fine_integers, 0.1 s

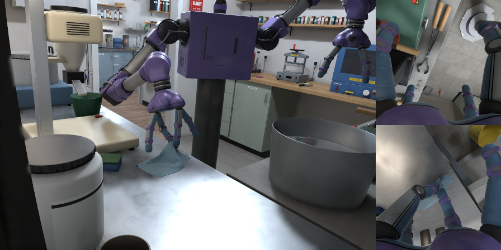R 498 -308 53, 33 19 -92, 77 50 39, 0, tips 0 -10 182, 115 0 177, 0 8 183, -115 0 177. L 444 406 299, 0 0 -100, 0 -100 0, 195, tips 0 110 179, 110 0 179, 0 -110 179, -110 0 179. Camera 1398 -534 414, -91 27 -31, 27 96 7
49780,-30828,5319,13891,25401,4976,0,0,-1047,18176,11524,-1,17689,18,820,18296,-11520,-3,17700,44374,40550,29930,31408,3,2,19540,0,10978,17882,10986,3,17877,0,-10986,17877,-10986,-1,17877

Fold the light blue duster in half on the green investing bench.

48800,-31272,4041,12834,25654,5382,0,0,573,17245,11587,-1,17651,18,-1282,17149,-11588,-3,17721,44399,40580,29928,31422,6,5,19540,0,10979,17881,10987,3,17877,0,-10986,17877,-10987,-1,17877
